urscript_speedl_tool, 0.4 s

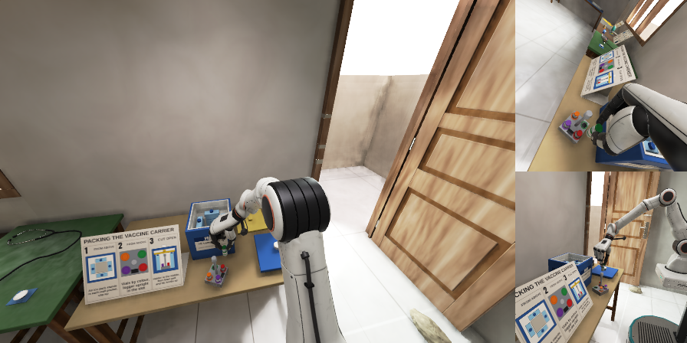R -160 697 552, 0 100 0, -100 0 7, 6, tips 21 46 176, 22 82 178, 10 64 90, -14 60 80, -31 60 72. Base. Camera 900, 0 47 88, 100 0 0

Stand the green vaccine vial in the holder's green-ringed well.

speedl(in_tool([-0.010, 0.133, -0.052, 0.00, 0.00, -0.46]), a=5)
rq_move(255)
set_thumb([0.000, 0.000, 0.000])
set_index([0.000, 0.000, 0.000])
set_middle([0.000, 0.000, 0.000])
set_ring([0.000, 0.000, 0.000])
set_little([0.000, 0.000, 0.000])
set_base([0.000, 0.000, 0.000])
